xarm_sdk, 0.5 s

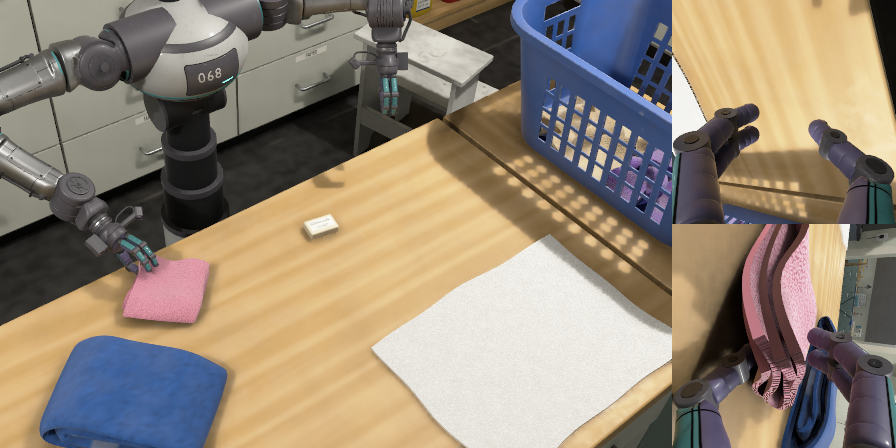R 356 -284 32, 87 27 -41, 39 12 91, 28, tips 0 -20 96, 8 19 97, -8 19 97. L 349 220 140, 42 -25 -87, -76 43 -49, 29, tips 0 20 96, 8 -20 97, -8 -19 97. Camera 1234 -649 1076, -53 46 -71, 61 79 5
right.set_servo_cartesian([356.5, -283.9, 32.1, 114.1, -0.2, 107.0])
right.set_gripper_position(282)
right.move_thumb(0.0, -19.9, 95.8)
right.move_index(7.6, 18.9, 96.8)
right.move_middle(-7.6, 19.0, 96.7)
left.set_servo_cartesian([349.1, 220.4, 139.5, -150.6, -0.3, -120.1])
left.set_gripper_position(293)
left.move_thumb(0.0, 20.4, 96.2)
left.move_index(7.6, -19.7, 96.7)
left.move_middle(-7.6, -19.5, 96.6)

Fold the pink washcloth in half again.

right.set_servo_cartesian([357.9, -282.9, 35.3, 114.1, -0.2, 107.0])
right.set_gripper_position(268)
right.move_thumb(0.0, -18.8, 95.7)
right.move_index(7.6, 18.5, 96.8)
right.move_middle(-7.6, 18.3, 96.8)
left.set_gripper_position(292)
left.move_thumb(0.0, 20.2, 96.1)
left.move_index(7.6, -19.8, 96.7)
left.move_middle(-7.6, -19.4, 96.7)
